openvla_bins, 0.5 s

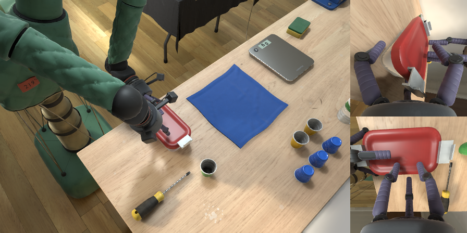R -50 44 833, 25 31 92, 92 21 -32, 43. L -51 13 900, 61 78 -11, 22 -31 -93, 102. Camera 1690, 1 -54 -84

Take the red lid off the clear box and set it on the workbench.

128 130 131 127 128 128 107 128 128 128 128 129 127 255
